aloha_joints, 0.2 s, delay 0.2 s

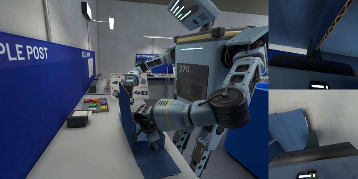R joints 68 53 -95 99 71 -59 51, 390 -270 25, 2 13 -99, -1 -99 -13, 0. L joints 64 28 -88 81 83 -83 50, 363 143 18, -38 -5 -92, -2 -100 7, 2. Torso joints 519. Base. Camera 658 644 460, -31 -92 -25, -95 32 3
[1.121, 0.489, -1.539, 1.414, 1.455, -1.451, 0.876, 0.02, 1.181, 0.920, -1.658, 1.734, 1.231, -1.038, 0.898, 0.00, 0.519, 0.000, 0.000, 0.000]

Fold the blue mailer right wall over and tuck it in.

[1.123, 0.458, -1.552, 1.366, 1.459, -1.478, 0.876, 0.00, 1.195, 0.963, -1.600, 1.798, 1.335, -1.017, 0.860, 0.00, 0.519, 0.000, 0.000, 0.000]
